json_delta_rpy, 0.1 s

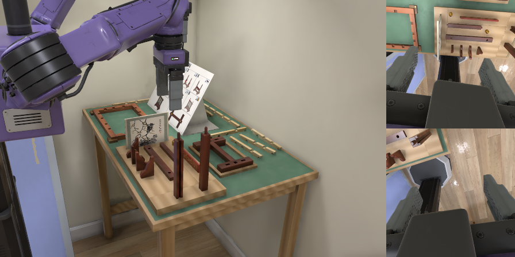R 378 -310 362, 0 0 -100, 0 -100 0, 94. L 539 97 430, 0 0 -100, 0 -100 0, 94. Base. Camera 142 -1070 653, 34 84 -43, 93 -36 3

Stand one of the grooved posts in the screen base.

{"base": {"forward": 21.7, "left": -0.2, "turn_left": -1.0}}
